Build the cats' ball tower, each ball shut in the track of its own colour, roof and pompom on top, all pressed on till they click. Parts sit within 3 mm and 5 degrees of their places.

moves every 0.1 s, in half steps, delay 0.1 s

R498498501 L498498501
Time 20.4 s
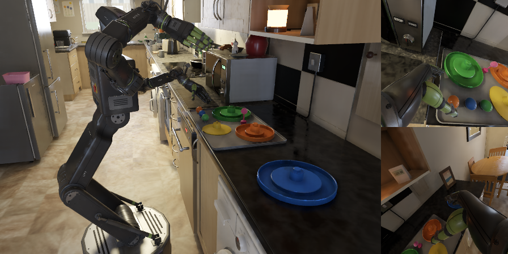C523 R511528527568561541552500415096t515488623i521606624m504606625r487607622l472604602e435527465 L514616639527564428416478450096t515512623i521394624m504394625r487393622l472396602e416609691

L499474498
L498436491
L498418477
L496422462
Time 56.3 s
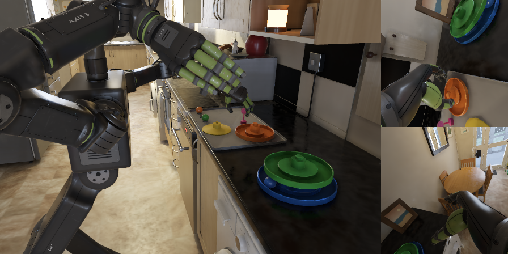C523 R517528379576561522528500404096t515488623i521606624m504606625r487607622l472604602e428527338 L548598531523589539410504543057t515489625i524417626m506417625r490460566l479461559e463562581

L454520595500474500500e431506533
L454522595500476500500e428508530
L454522595500478500500
L456524596501478502500
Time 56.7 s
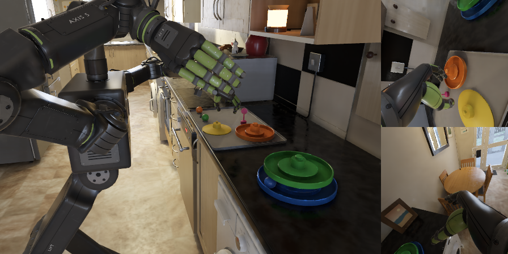C523 R517528379576561522528500404096t515488623i521606624m504606625r487607622l472604602e428527338 L537602552515589542403505525057t515489625i524417626m506417625r490460566l479461559e446564588

L456526596501478502500
L456528596500480500500
L455528591500484500500
L455530591500490500500
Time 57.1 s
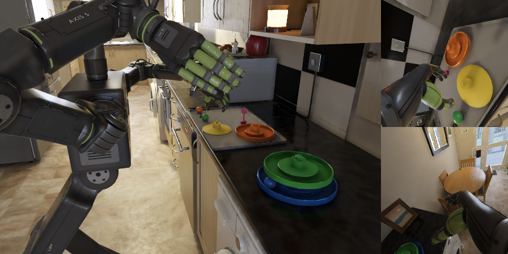C523 R517528379576561522528500404096t515488623i521606624m504606625r487607622l472604602e428527338 L527609573508589544401504510057t515489625i524417626m506417625r490460566l479461559e430566591

L458532588
L464530571
L476524550
L489514526
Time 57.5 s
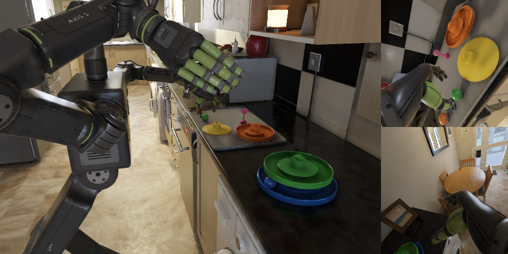C523 R516527379576561522528500404096t515488623i521606624m504606625r487607622l472604602e428527338 L518615591507589544400504507057t515489625i524417626m506417625r490460566l479461559e417567591

hold
hold
hold
hold
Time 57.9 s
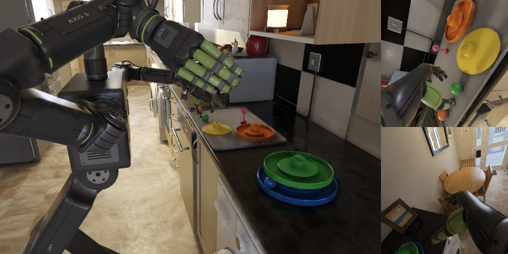C523 R517527379576561522528500404096t515488623i521606624m504606625r487607622l472604602e428527338 L517617593507589545400504507057t515489625i524417626m506417625r490460566l479461559e417567591

hold
L502500499
L503500497
hold
hold
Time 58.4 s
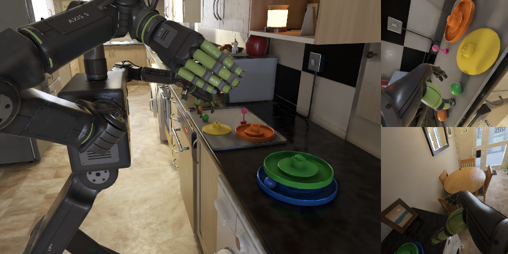C523 R517527379576561522528500404096t515488623i521606624m504606625r487607622l472604602e428527338 L518617592507589545400504507057t515489625i524417626m506417625r490460566l479461559e417567591

hold
L502520507
L505540512
L504546509
L502538507
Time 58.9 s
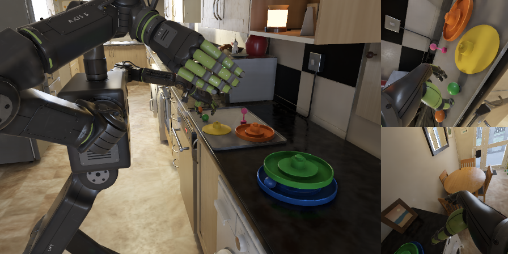C523 R516527379576561522528500404096t515488623i521606624m504606625r487607622l472604602e428527338 L518622594507589545400504507057t515489625i524417626m506417625r490460566l479461559e418568591

L501522502
hold
hold
hold
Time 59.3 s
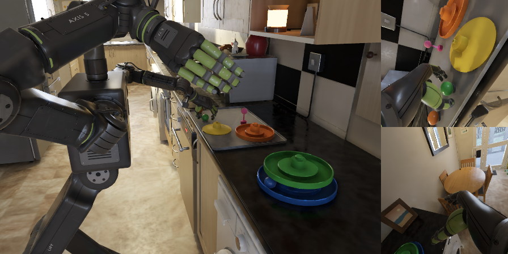C523 R517527379576561522528500404096t515488623i521606624m504606625r487607622l472604602e428527338 L518627594507589545400504507057t515489625i524417626m506417625r490460566l479461559e419569591

Lt500495500i499505500m500505500
hold
Li500505500m500505500
Lt500496500i500505500m500505500
Lt500496500i500506500m500505500
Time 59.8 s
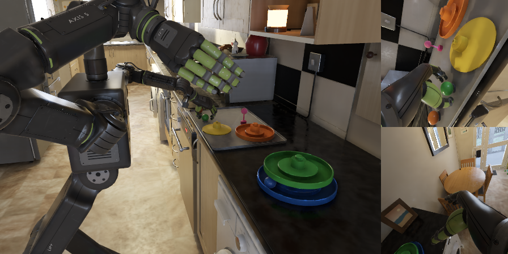C523 R517527379576561522528500404096t515488623i521606624m504606625r487607622l472604602e428527338 L518627595507589545400504507048t515485625i524422626m506422625r490460566l479461559e419569591

Lt500496500i500506500m500505500
Lt500496500i500506500m500505500
Lt500496500i500506500m500505500
Lt500495500i500506500m500505500
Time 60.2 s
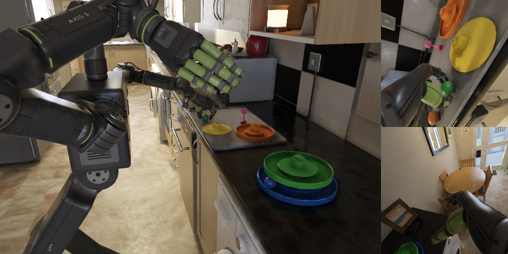C523 R517527379576561522528500404096t515488623i521606624m504606625r487607622l472604602e428527338 L518627595507589545400504507036t515480625i524430626m506429625r490460566l479461559e419569591

Lt500500499i500501500m500505500
L500494500m500505500
L500488500t500494499i499505499m500501499
L500476500t501486498i499508498m500503498r500500498l500500498
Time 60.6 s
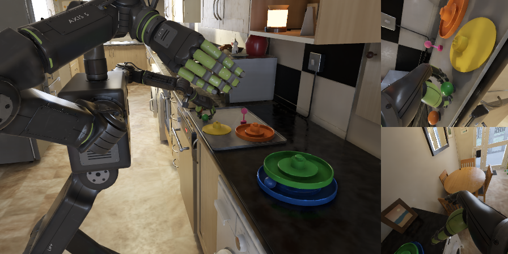C523 R517527379576561522528500404096t515488623i521606624m504606625r487607622l472604602e428527338 L518626595507589545400504507034t515481624i524431626m506433626r490460566l479461559e418568591

L501464498t501483498i499508498m500504498r500500497l501500497
L501458498i499508498
L501456498i499509498m500505498r500500497l501499497
L501464498t501486497m500506498r500500497
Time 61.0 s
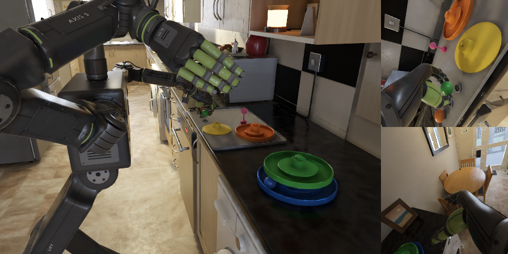C523 R517527379576561522528500404096t515488623i521606624m504606625r487607622l472604602e428527338 L518619595507589545400504507031t515478625i524432626m506433625r490460563l479461557e417567591

Ll500500498
L502496501t501485497r500500497l500500498
Li499510498l500500498
Lt502484497r500499497l500499498
